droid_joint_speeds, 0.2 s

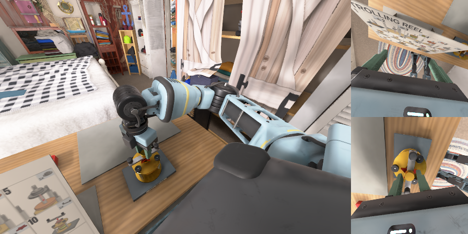R joints 109 36 -76 116 -91 101 153, 437 -136 143, 1 0 -100, -96 -27 -1, 35. L joints 3 137 40 105 133 -85 40, 436 283 338, 0 0 -100, 0 -100 0, 110. Torso joints 409. Base. Head -42 39. Camera 177 -57 505, 58 -52 -63, -66 -75 0

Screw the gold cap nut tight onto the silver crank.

[0.27, 0.03, -0.15, 0.00, 0.21, -0.08, 0.02, 0.68, 0.00, 0.00, 0.00, 0.01, 0.00, 0.01, 0.00, 0.00, 0.003, 0.000, 0.000, 0.00, 0.00, 0.00]
